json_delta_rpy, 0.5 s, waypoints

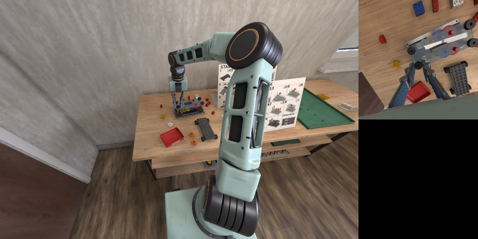R 573 52 103, 1 0 -100, -3 -100 0, 23. Base. Head -8 48. Camera -2 124 604, 66 -9 -74, -14 -99 0

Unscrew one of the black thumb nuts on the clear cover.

{"arm": {"position": {"x": 0.3, "y": 0.3, "z": 1.1}, "rotation": {"roll": 0.1, "pitch": -0.1, "yaw": 8.0}, "grip": 0.07}, "head": {"pan": 0.2, "tilt": -0.1}}
